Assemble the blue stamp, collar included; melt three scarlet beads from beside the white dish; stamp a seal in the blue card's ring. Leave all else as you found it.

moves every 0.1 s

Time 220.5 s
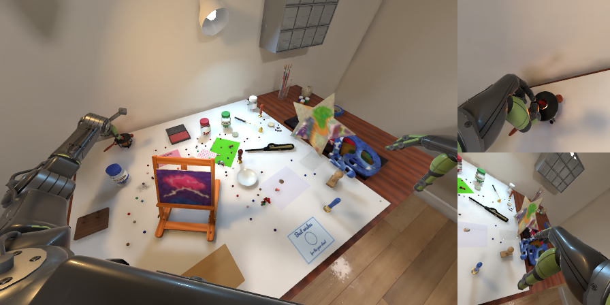C548 R617581311501598517501483598096t515488623i521606624m504606625r487607622l472604602e626583221 L361628400499597524574517435000t518466606i519446608m507455566r490458559l478460553e390580297 E510548

hold
L500502501
L501505504
L502507505
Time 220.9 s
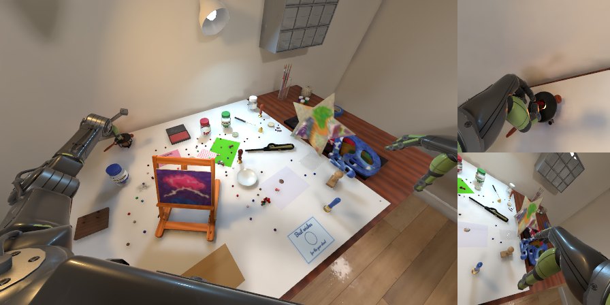C548 R617581312500598517501483598096t515488623i521606624m504606625r487607622l472604602e626583221 L361629401499597524574517435000t518466606i519446608m507455566r490458559l478460553e392581298 E510548

L502507504
L501505502501500500500
L501504500
hold
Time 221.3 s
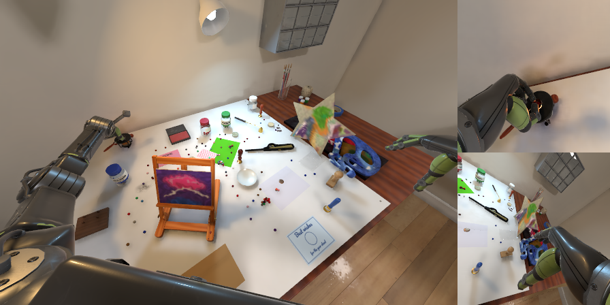C548 R617581311501598517501483598096t515488623i521606624m504606625r487607622l472604602e626583221 L361632402499597525574517435000t518466606i519446608m507455566r490458559l478460553e394582300 E510548

hold
hold
Lt500499500i501502499
Lt499500500i500501500
